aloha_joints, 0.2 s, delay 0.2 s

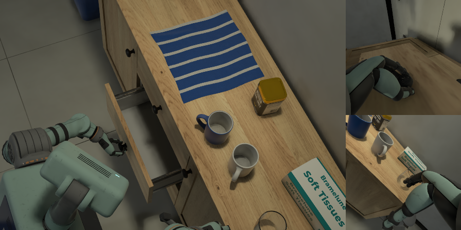R joints 126 83 -68 137 -128 108 -131, 470 -160 951, 0 0 -100, 100 0 0, 81, tips 13 -10 103, 18 89 104, 3 90 105. L joints 3 24 11 77 115 -61 -147, 424 349 421, 77 1 -64, 0 100 0, 18, tips 12 -21 104, 20 -54 105, 3 -48 105. Torso joints 78. Camera 208 -305 2200, 23 36 -90, 91 -40 8
[0.052, 0.416, 0.185, 1.349, 2.001, -1.060, -2.572, 0.22, 0.012, -0.021, 0.104, 0.020, -0.054, 0.105, 0.003, -0.048, 0.105, 2.193, 1.447, -1.179, 2.383, -2.236, 1.883, -2.288, 1.00, 0.013, -0.010, 0.103, 0.018, 0.089, 0.104, 0.003, 0.090, 0.105, 0.078]

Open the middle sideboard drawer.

[-0.177, 0.362, 0.217, 1.474, 2.083, -1.098, -2.692, 0.04, 0.016, -0.052, 0.091, 0.017, -0.035, 0.097, 0.004, -0.037, 0.099, 2.188, 1.448, -1.180, 2.385, -2.238, 1.879, -2.285, 1.00, 0.013, -0.010, 0.103, 0.018, 0.089, 0.104, 0.003, 0.090, 0.105, 0.079]
